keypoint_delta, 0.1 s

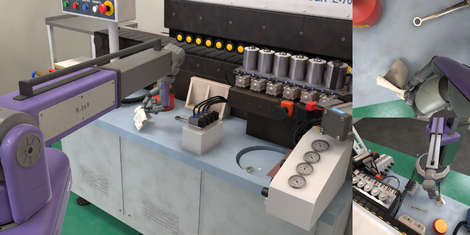R -109 553 1304, -83 56 -2, 56 83 2, 0, tips 16 45 119, 23 57 122, 6 54 121, -8 29 64, -17 31 56. Camera 669, 1 41 91, 100 -2 0

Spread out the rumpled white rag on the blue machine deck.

R480499482504502473504502476t501511495i499492498m500495497r500500499l501500501
